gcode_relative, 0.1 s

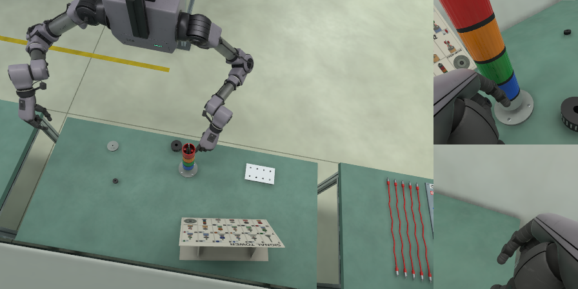R 466 -351 281, 0 33 -95, 99 -13 -4, 15, tips 15 26 125, 22 68 126, 5 43 74, -11 40 66, -27 37 59. L 359 308 106, -7 -27 -96, -98 19 1, 49, tips 15 -3 124, 24 -90 126, 5 -44 74, -11 -40 66, -27 -38 59. Base. Camera 955 352 1452, -42 3 -91, -15 98 10

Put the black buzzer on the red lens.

T1 G91 G1 X0.0 Y0.0 Z0.0 A0.0 B0.0 C0.0 S14.8
T2 G91 G1 X3.0 Y-20.1 Z-8.2 A0.4 B0.0 C-0.4 S49.1
